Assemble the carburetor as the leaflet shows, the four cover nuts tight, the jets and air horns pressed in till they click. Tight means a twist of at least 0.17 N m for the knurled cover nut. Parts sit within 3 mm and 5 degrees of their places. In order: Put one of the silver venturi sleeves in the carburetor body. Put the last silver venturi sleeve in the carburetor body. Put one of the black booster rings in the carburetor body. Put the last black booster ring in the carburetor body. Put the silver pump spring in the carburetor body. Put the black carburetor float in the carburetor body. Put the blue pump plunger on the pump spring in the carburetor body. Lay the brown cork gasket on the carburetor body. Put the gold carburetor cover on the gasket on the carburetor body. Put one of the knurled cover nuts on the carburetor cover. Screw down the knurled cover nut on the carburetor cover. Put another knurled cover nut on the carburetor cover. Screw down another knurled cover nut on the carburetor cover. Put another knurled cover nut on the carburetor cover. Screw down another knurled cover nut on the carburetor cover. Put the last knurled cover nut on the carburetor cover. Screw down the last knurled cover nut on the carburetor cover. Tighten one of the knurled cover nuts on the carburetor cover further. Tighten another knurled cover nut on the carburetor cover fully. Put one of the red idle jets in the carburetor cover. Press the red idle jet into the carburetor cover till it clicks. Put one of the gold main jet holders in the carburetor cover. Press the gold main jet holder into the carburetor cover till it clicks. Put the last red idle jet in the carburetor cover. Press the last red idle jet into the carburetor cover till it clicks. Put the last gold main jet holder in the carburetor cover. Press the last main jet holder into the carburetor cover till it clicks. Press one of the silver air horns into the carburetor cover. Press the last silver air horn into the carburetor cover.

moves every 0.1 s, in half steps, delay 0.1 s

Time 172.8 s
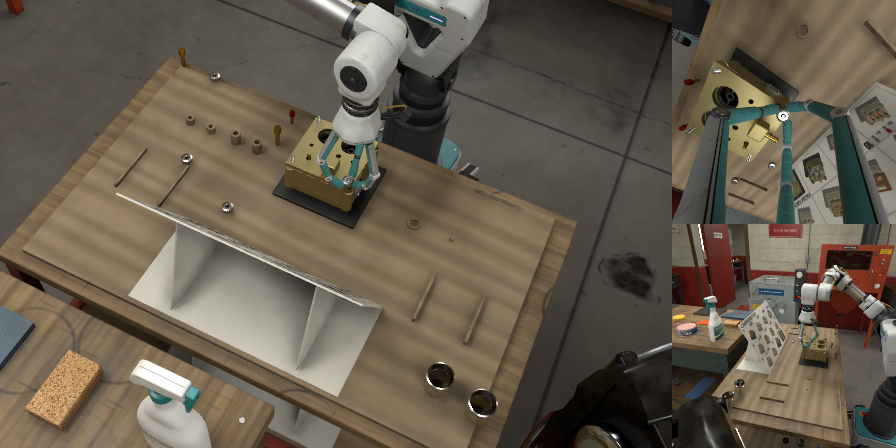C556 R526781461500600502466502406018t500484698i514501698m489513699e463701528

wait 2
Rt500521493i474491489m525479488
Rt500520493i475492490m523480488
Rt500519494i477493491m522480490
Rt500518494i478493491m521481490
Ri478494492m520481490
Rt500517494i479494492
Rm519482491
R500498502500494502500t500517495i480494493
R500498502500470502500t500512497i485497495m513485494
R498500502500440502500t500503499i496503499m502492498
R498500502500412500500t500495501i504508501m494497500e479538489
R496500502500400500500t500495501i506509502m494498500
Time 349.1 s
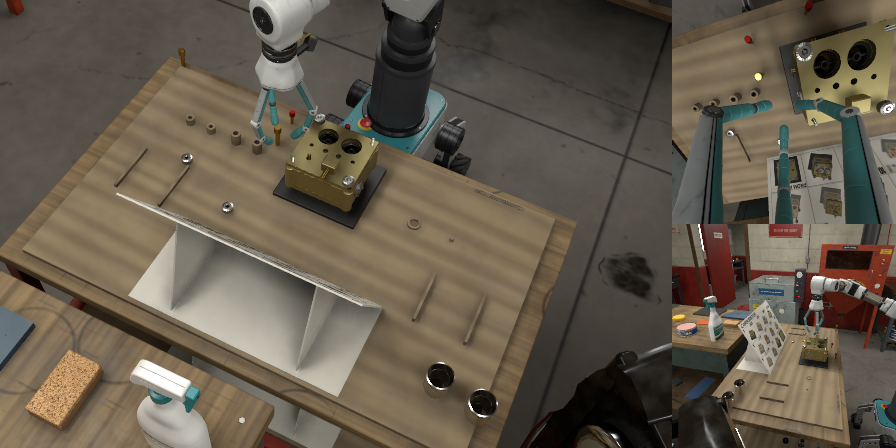C556 R488780483499600502549502413042t500472700i524514700m476514700e450726566

R402554408498396502500e529550452
R416562415498396502500
R433566424498396502500
R452566437498394502500
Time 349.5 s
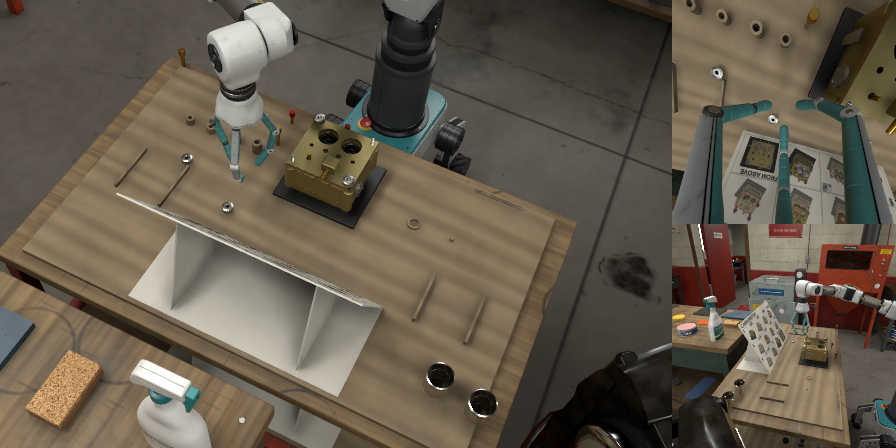C556 R474789470499600501588502452042t500472700i524514700m476514700e454734558

R468564448498396502500
R482556465496412502500e524534470
R492546476496434502500
R497528488498460502500
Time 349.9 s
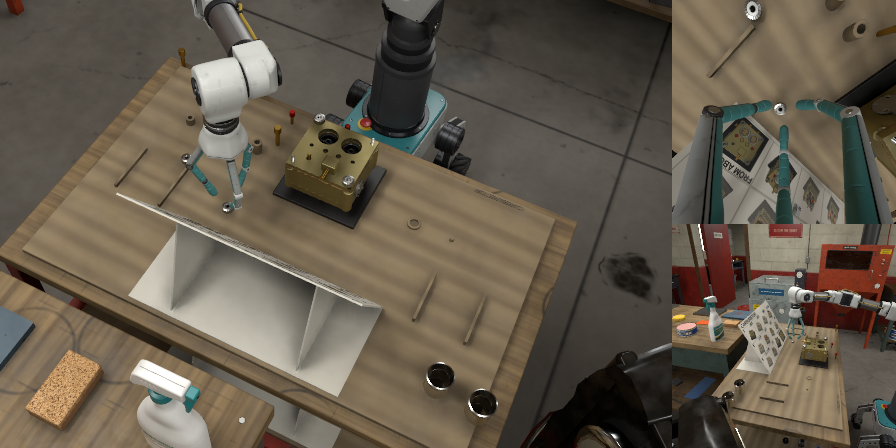C556 R469799463498600500600502500042t500472700i524514700m476514700e458740554

R502514496
hold
hold
hold
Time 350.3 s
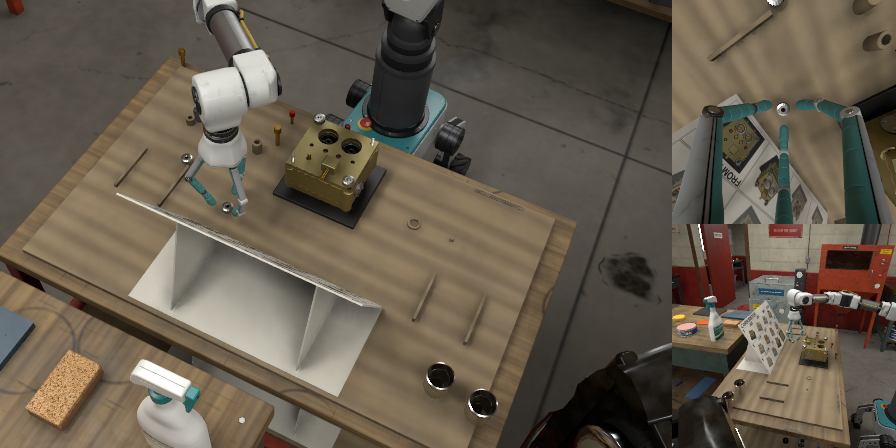C556 R468801462498600499600502509042t500472700i524514700m476514700e459740553

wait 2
R502508502
R500516502t500503500i497498500m503498500
R500526502t500503499i496498499m504498499
R498526500t500508498i491495497m509495497
R500520500t500501500i499499500m501499500
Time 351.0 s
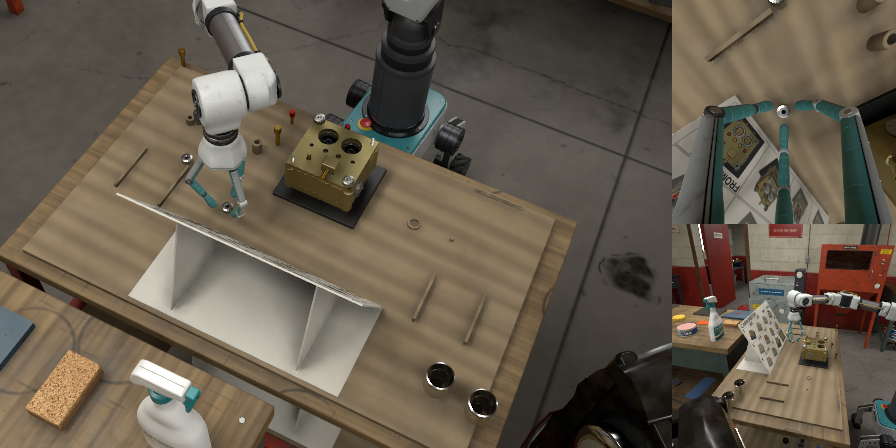C556 R468804462498600499600502509035t500476699i520512699m480512699e458742553

Rt500504499i495497499m505497499
Rt500499501i502501502m498501502
Rt500503499i496498499m503498499
Rt500499501i500500501m500500501
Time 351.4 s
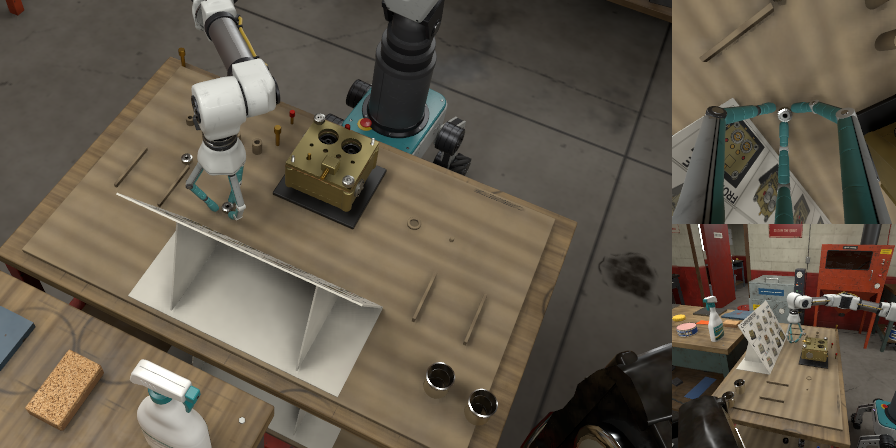C556 R468806462498600499600502509027t500479699i517510699m483510699e458743553

Rt500505501i495497501m505497501
Rt500510501i498499501m507496501
Rt500505500i496497500m504498500
Ri498499499
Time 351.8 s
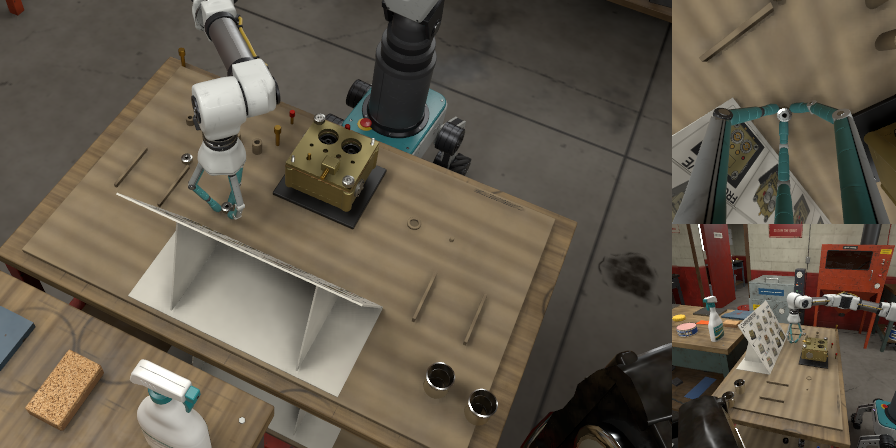C556 R468806462498600499600502509019t500485700i515508700m486508700e458743553

Rt500505498i491495497m509495497
Rt500511496i485492494m515492494
Rt500512496i484491494m516491494
Rt500509497i487493495m513493495
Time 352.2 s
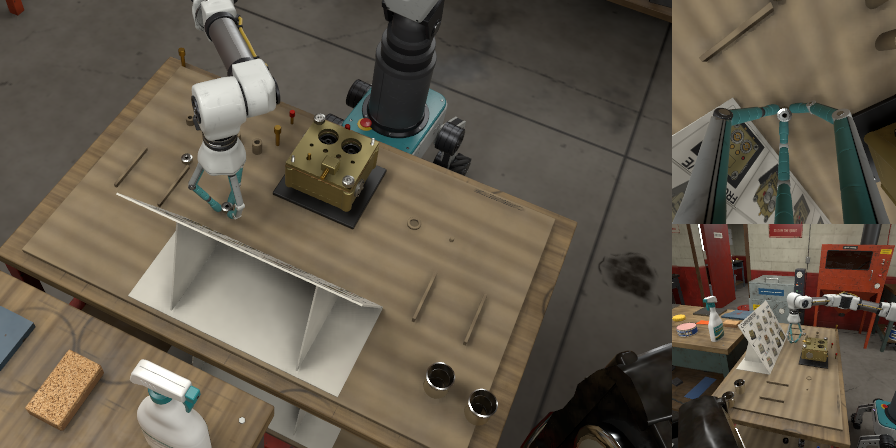C556 R468806462498600499600502509017t500486699i514508700m487507700e458743553

hold
hold
R506478504498478500500
R513460507500456500500
R525440512500430500500
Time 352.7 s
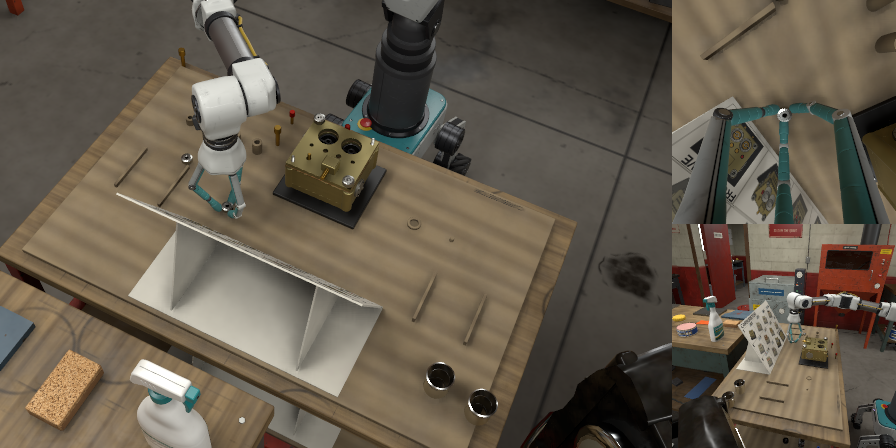C556 R468804462498600499598502518017t500486699i514508699m487507700e458743554

R539428517500416502500e506466502
R555418520500408500500e506460506
R566412528500404500500
R572410531500402500500
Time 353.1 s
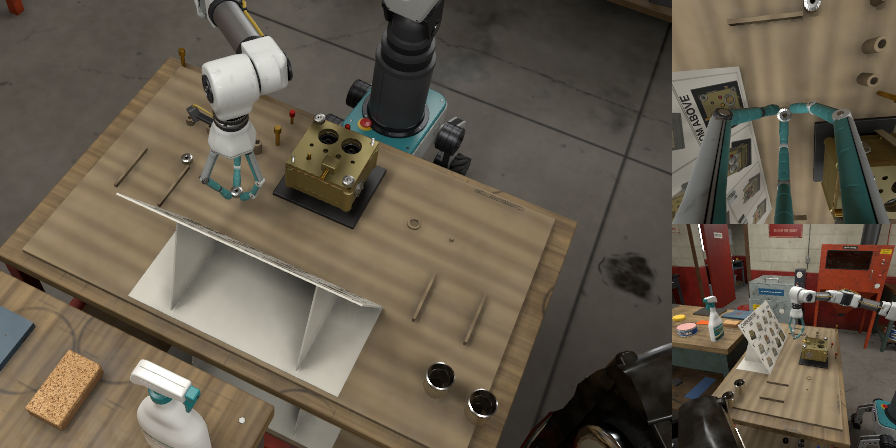C556 R475793465499600498579503561017t500486699i514508699m487507700e458736555

R574410533500402500500
R576412531500402500500e516450503
R578420531502402500500e522444503
R574430529500402500500e520450501
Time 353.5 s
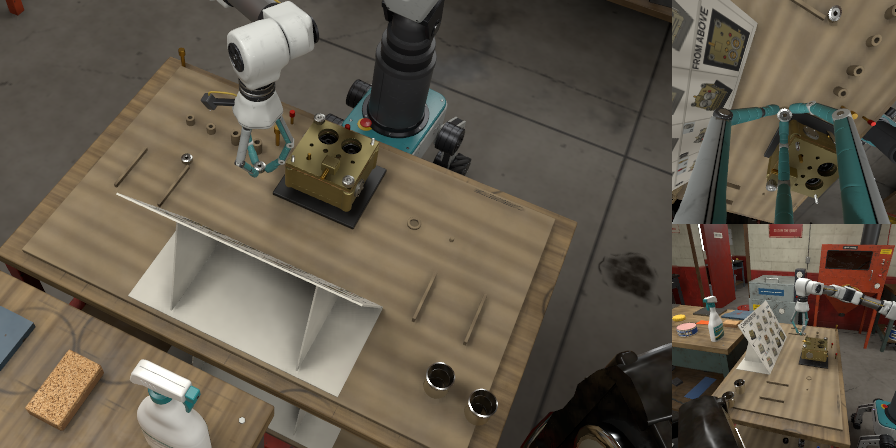C556 R486779470500600497536503593017t500486699i514508699m487507700e460729556

R568446530500402500500e516468497
R558468526500402500500e508490497
R550488523500406500500e504502496
R537506516500420500500i486493495m514492494e500516494
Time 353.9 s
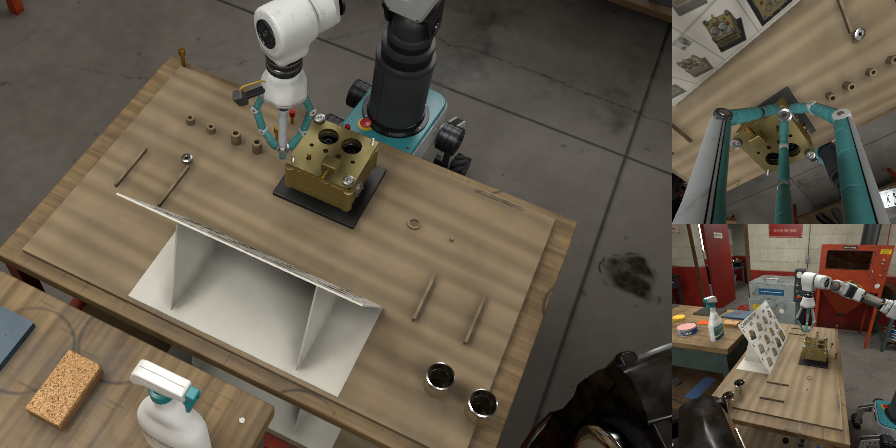C556 R495773474501600497484503599017t500486699i514508699m487507700e461725556

R523518509502440500500
R510516503502462500500
hold
Rm513493495
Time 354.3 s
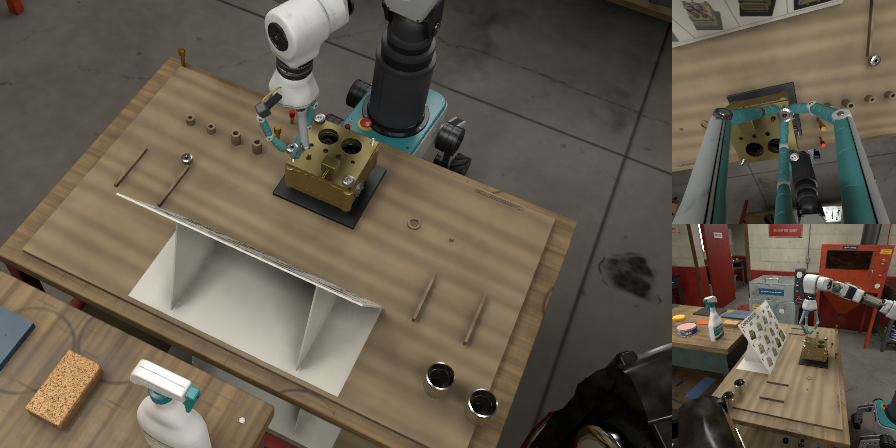C556 R497775475502600498458502591017t500486699i514508699m487507700e461727555

hold
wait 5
R504500500
R506504498498500500500
R506506496
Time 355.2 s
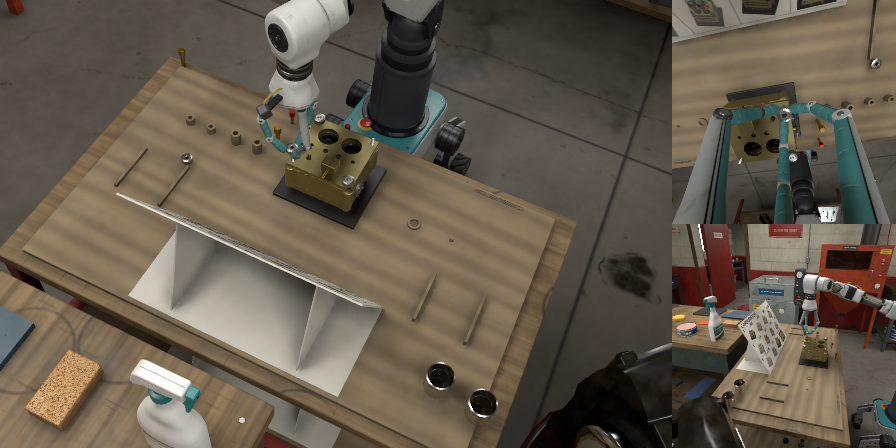C556 R497776474502600498457502590017t500486699i514508699m487507700e461728555

R506506498
R504506500
R502504500
R502504500
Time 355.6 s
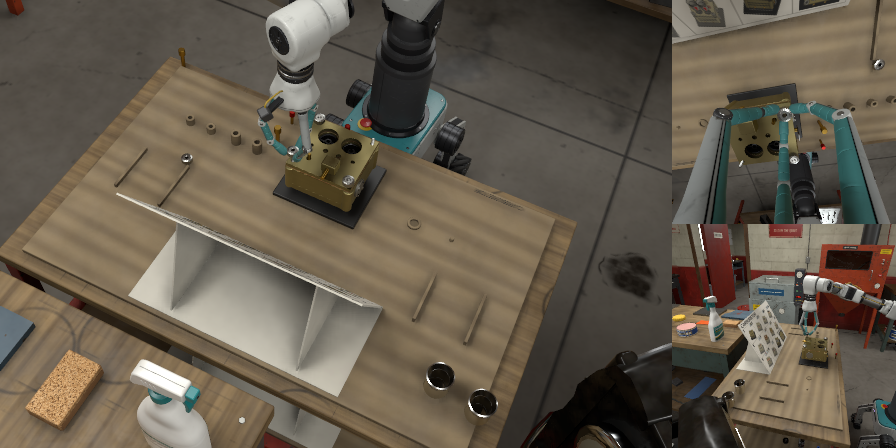C556 R498777474502600498457503590017t500486699i514508699m487507700e461728555

hold
R502502502
R502502502
R502504502i490494497m511495496
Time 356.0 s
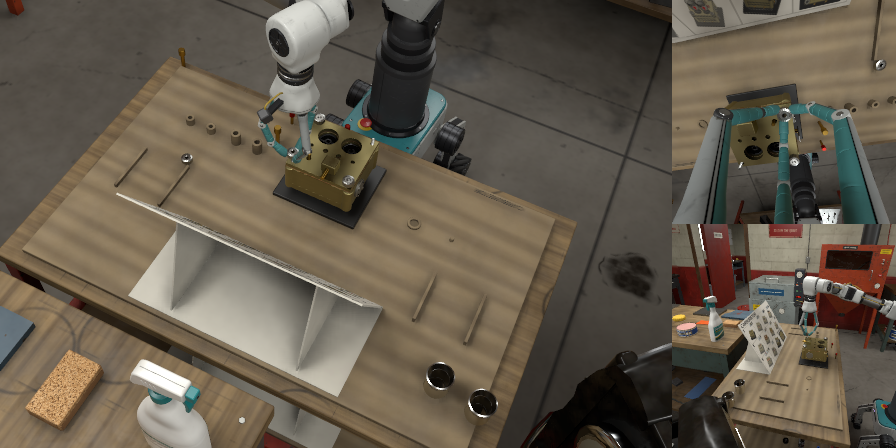C556 R498778474502600498457503590012t500488698i511507699m489506699e461729555

R502498502i490494496m511495496
Rm511494496
hold
hold
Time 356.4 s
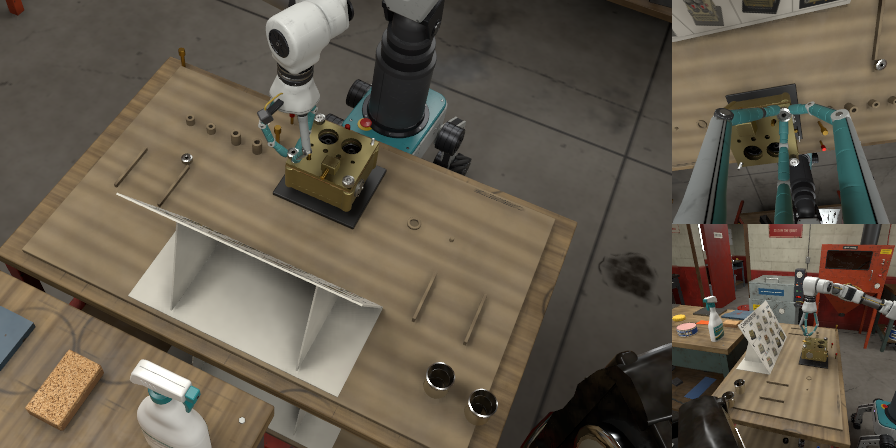C556 R498778474502600498457503590014t500487698i512507699m488506699e461729555

Rm513494496
hold
hold
R504494500
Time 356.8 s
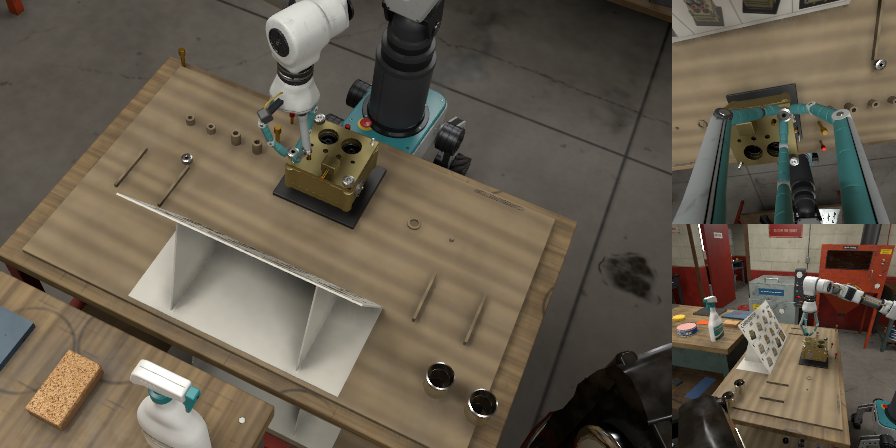C556 R498778474502600498457503590016t500486699i513508699m486507700e461729555

R504488500
R502488502498500500500
R502490506496500500500
R503498508
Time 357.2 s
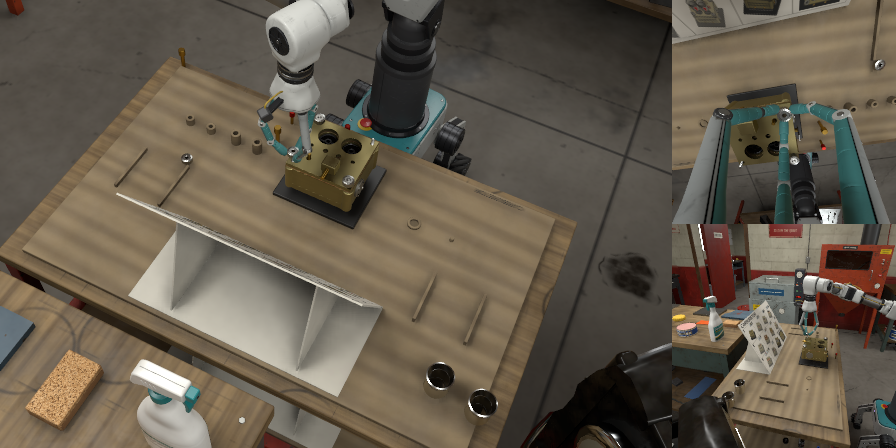C556 R498777474502600497457503590017t500486699i513508699m487508700e460728555

R502502506
hold
R504504502
hold
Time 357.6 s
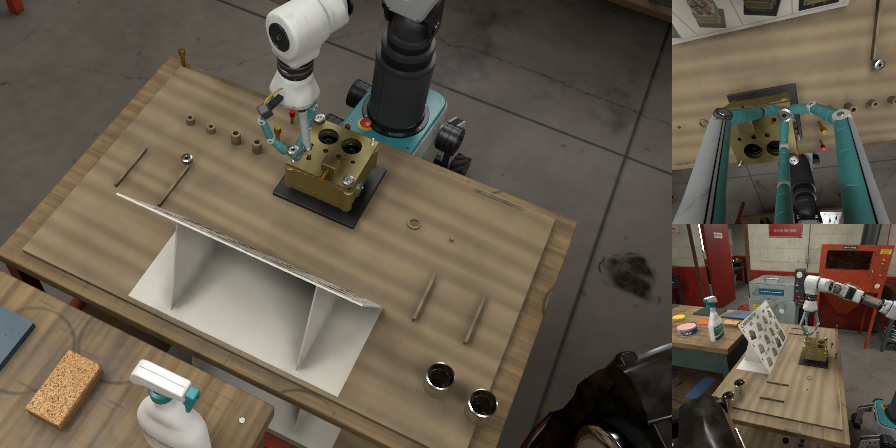C556 R498777474502600496457504590017t500486699i513508699m487508700e459729556

R502502502
R502502500
R502504500m514492494
R504504502i489493496m512493495
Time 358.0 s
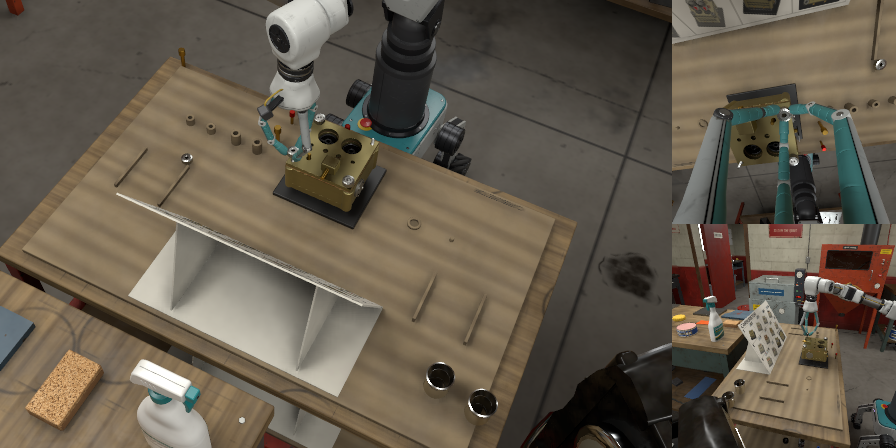C556 R498778474502600496457504590012t500487698i511507699m489506699e459729556

R504506502
R504508502
R504510500
R504510500
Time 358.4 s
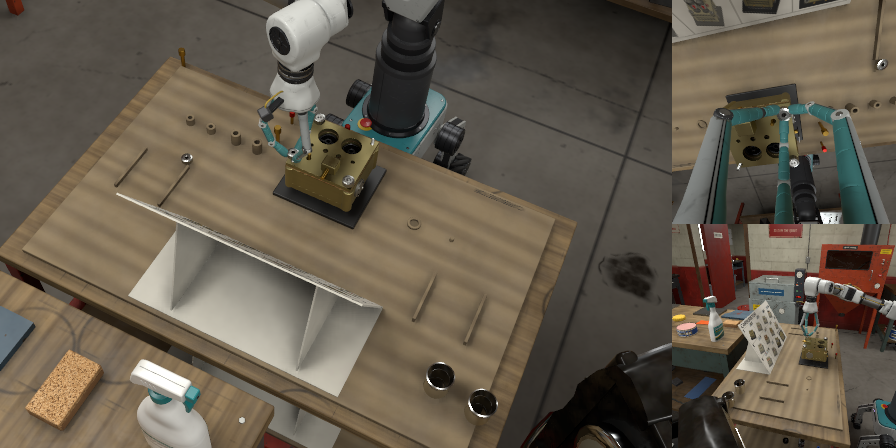C556 R498779475502600496457504590014t500487699i512507699m489507699e459730556

R502510500
hold
hold
Rt500510497i487493495
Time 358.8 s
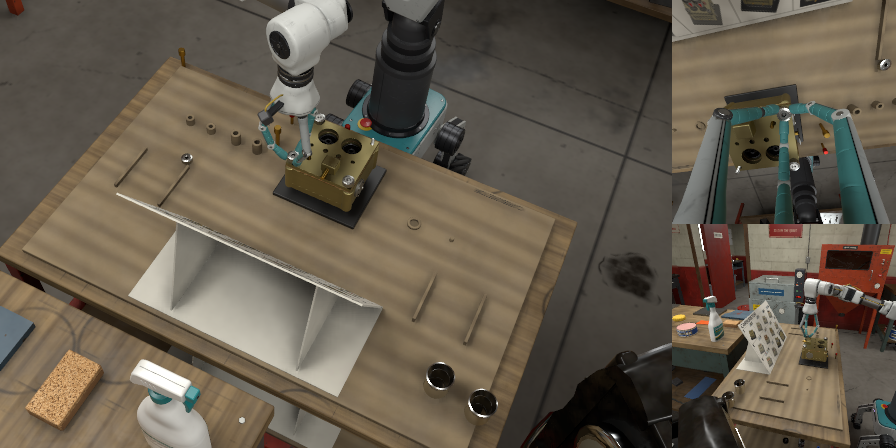C556 R498780474502600496457504590016t500485699i513507699m488507699e459731556

Rt500511496i486493494m513492495
R502498502t500513496i484491494m515491495
hold
Rm515491494
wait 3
R502498500500548500500t500510497i488494496m511493496
R502498500500598500500t500509497e506492498
R504498500500638500500m510493496
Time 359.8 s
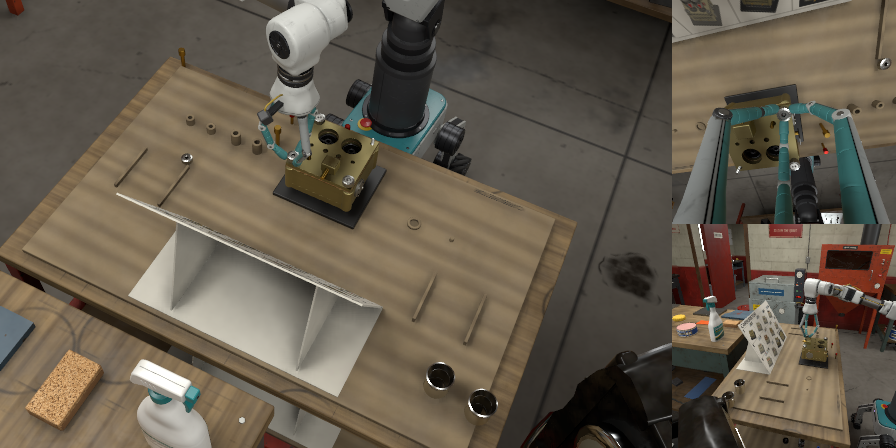C556 R498780474501600496468504594017t500485699i513507699m487508699e459730556

R504498500500654500500i489494496e510478499
R504498500500660500500
R504498500500662502500t500510497i487493496m512492496
R504498500500662502500t500511497i486493495e514482497
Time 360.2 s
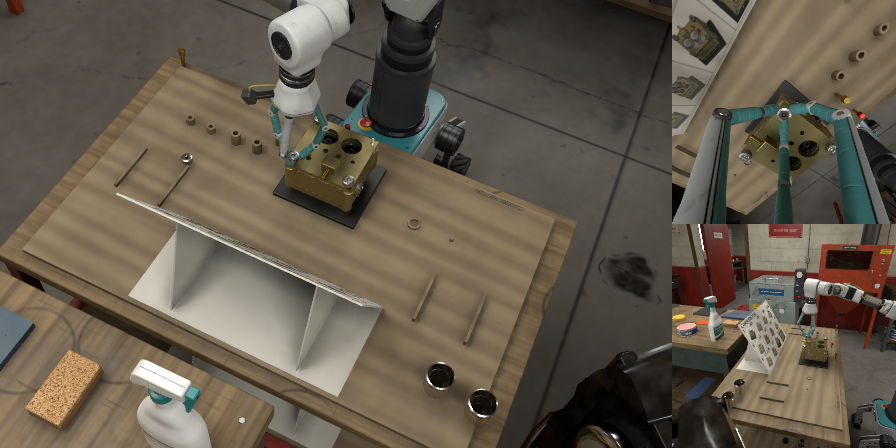C556 R498780475498600496547504588017t500485699i513508699m487508699e460727556

R504498500500662500500t500512496i484492494m514491495
R502498500500662500500e512476501
R502498500500662500500
R502498500500662500500
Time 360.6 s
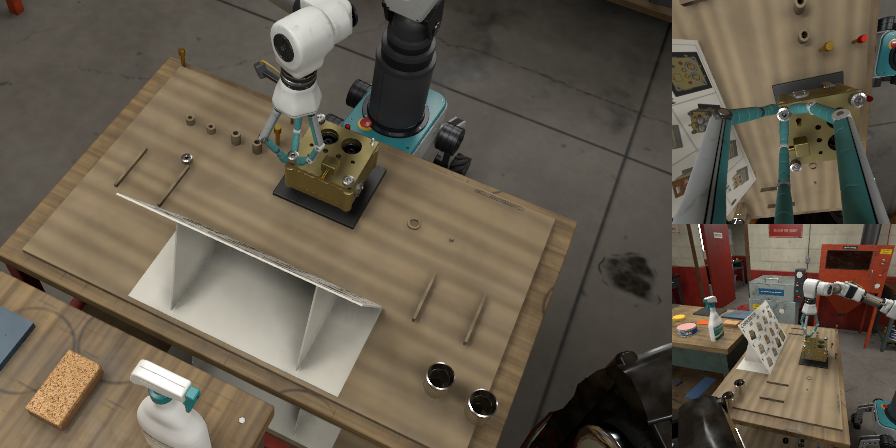C556 R499780475496600499598504519017t500485699i513508699m487508699e462723556

R502498500500662500500e512476501
R502498500500662500500
R502498502500662500500
R502498502500662500500e508478503
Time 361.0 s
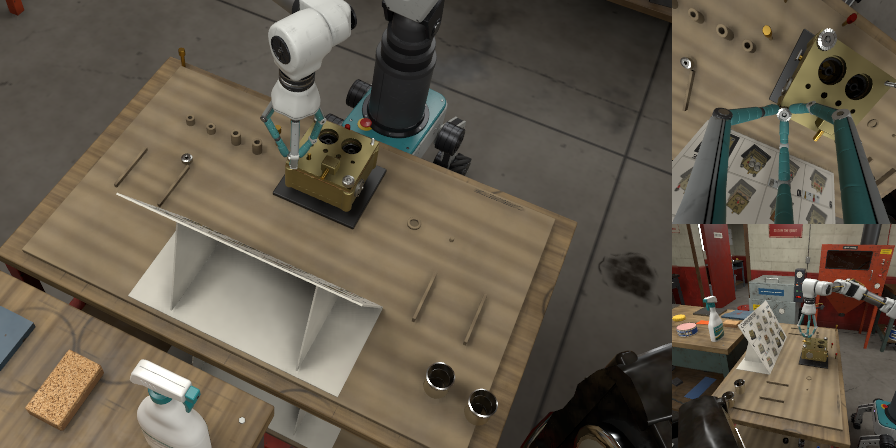C556 R500780474497600503577504437017t500485699i513508699m487508699e463719557

R502498502500662500500
R502498502500662500500e510472505
R502498502500662500500e511468509
R502498502500662500500
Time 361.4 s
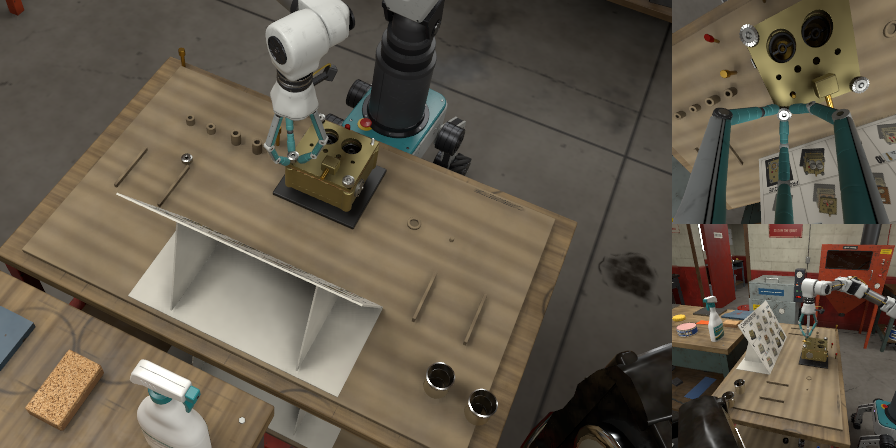C556 R499780474500600504500504400017t500485699i513508699m487508700e464714559

R502498502500662500500e513466509
R502498502500662500500
R502498502500662500500e519460513
R502498502500662500500
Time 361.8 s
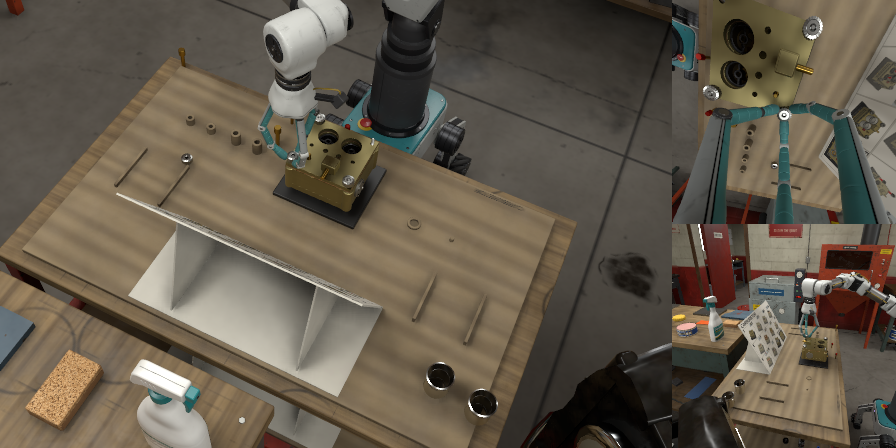C556 R499781473504600503423504437017t500485699i513508699m487508700e466708561

R502498502500662500500
R502498502500662500500e529460510
R504496502500656500500t500509497i488494496m510493496
R502494502500614500500t500503499i496498499m503498499
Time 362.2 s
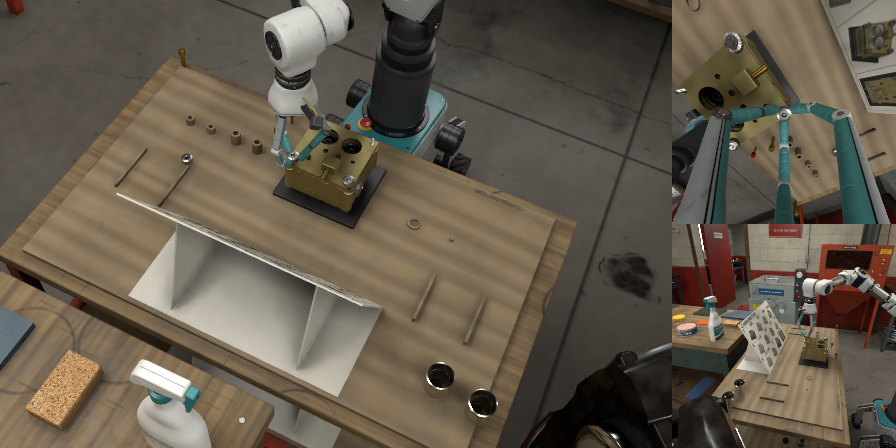C556 R498781473505600499402505519017t500485699i513508699m487508700e471701563

R502492502500560500500t500499500i501500500m499500500
R502488502500482502500i501501500m499500500
R502488500502418504500t500499500i501501500m498501500e495524482
R502490500502376504500t500498500i501501500m498501500e485534485
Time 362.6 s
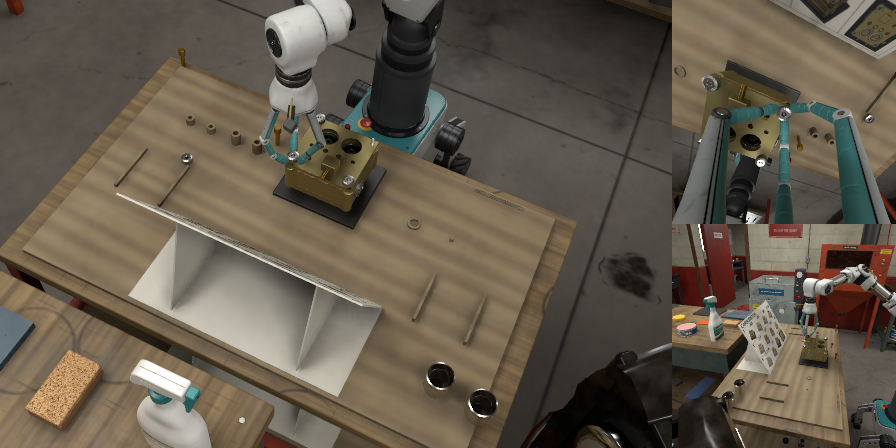C556 R498780474504600498411504545021t500483699i515509700m485509700e472700563

R502494500502356504500t500497500i502501500m497502500e483538483
R502496502500350502500
R502498502500348500500i502501500m498501500
R502498502500348500500t500499500e475544486
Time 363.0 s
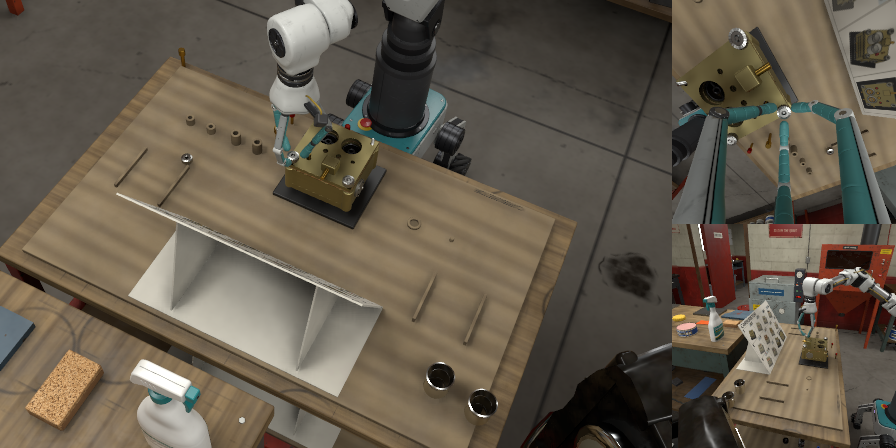C556 R498779473502600501404502471027t500480699i517510700m483510700e468706562

R502498500500348500500
R504496502500346500500
R504498502500346500500e485542485
R504500500500346500500
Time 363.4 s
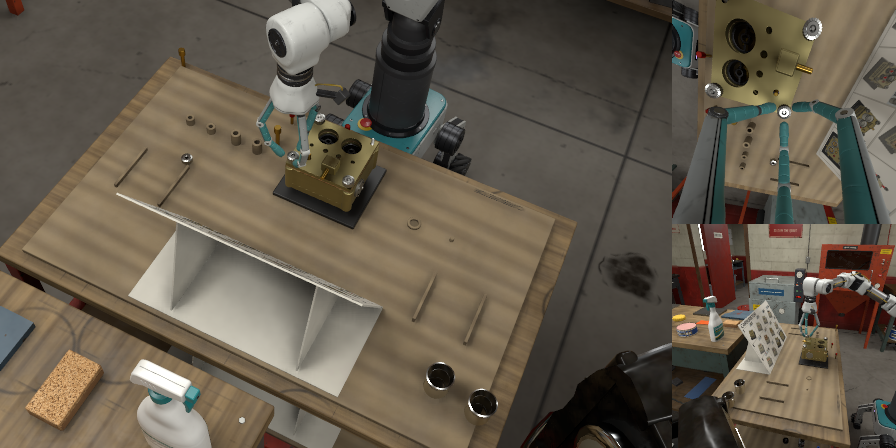C556 R499779473501600502457502410029t500480699i518511700m482511700e464712560

R502498500500346500500e491532489
R504498502500346500500
R502498502500348500500
R504498502500348500500e493534488
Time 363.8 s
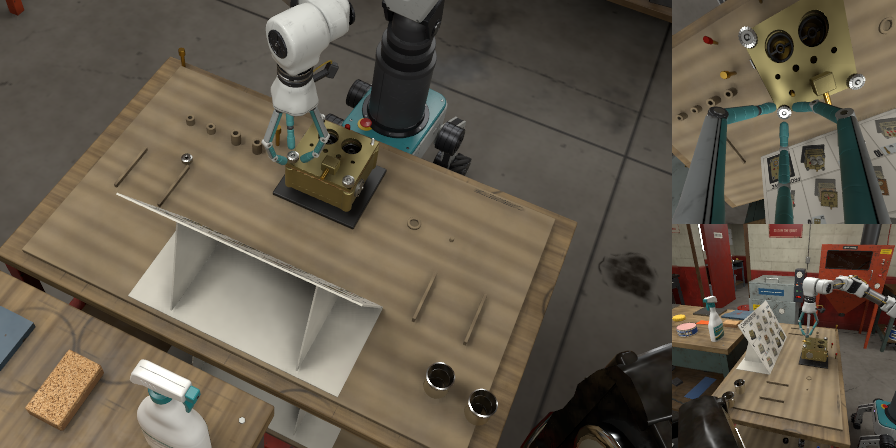C556 R500779474499600502539502408029t500480699i518511700m482511700e462717559

R502498500500348500500
R504498500500346502500e499528488
R504498500500346502500
R504500500500346500500e497528490
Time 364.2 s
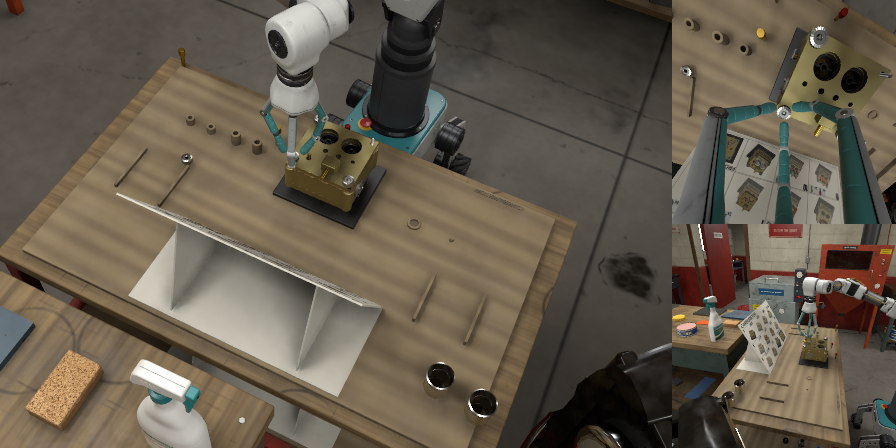C556 R500779475498600500594502467029t500480699i518511700m482511700e462722557

R502498502500346500500
R502498502500346500500
R502498502500346500500e497528492
R502498500500346500500
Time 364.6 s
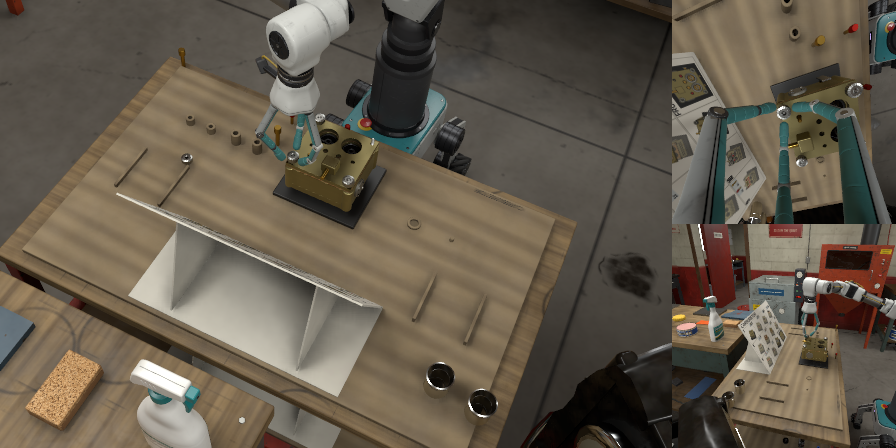C556 R499779475498600499588502548029t500480699i518511700m482511700e461726556

R504498502498346500500e498520494
R502500502498346500500
R502498500498348500500
R502498500500348500500e502518494
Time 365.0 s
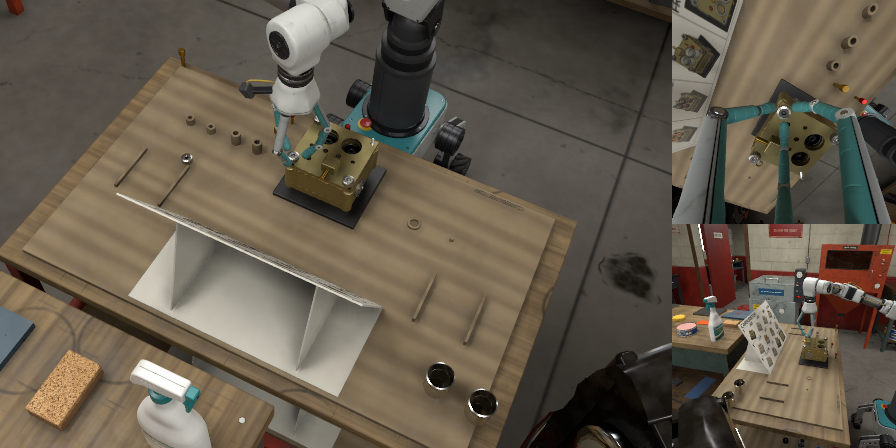C556 R498779475500600497522502597029t500480699i518511700m482511700e460729555

R504498500500354500500
R502504500500392500500
R502510502500436500500t500502500i497498499m503498499
Rt500504500i495497499m505497499
